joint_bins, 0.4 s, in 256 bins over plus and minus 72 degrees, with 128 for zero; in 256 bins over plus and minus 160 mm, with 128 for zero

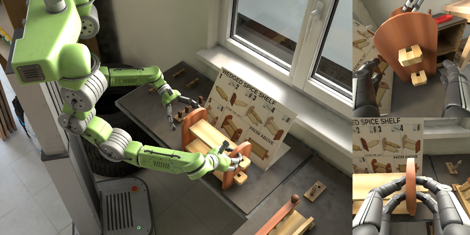R joints 31 -23 63 61 76 -88 51, 579 -279 1017, 70 44 -56, 53 -85 -1, 11, tips 19 -14 145, 18 13 145, -18 14 145, -18 -14 145. L joints 3 -50 68 62 88 -72 3, 447 13 953, 46 -79 -40, -88 -37 -28, 126, tips 18 73 146, 18 -72 146, -18 -73 146, -18 75 146. Torso joints 815. Base. Camera 245 -1096 2201, 9 67 -74, 98 -17 -3

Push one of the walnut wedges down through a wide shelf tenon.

128 128 128 128 128 128 128 0 128 128 128 128 128 128 128 128 128 128 128 128 128 127 139 139 103 101 115 210 128 122 128 128 140 128 128 138 128 128 117 128 128 128 128 128
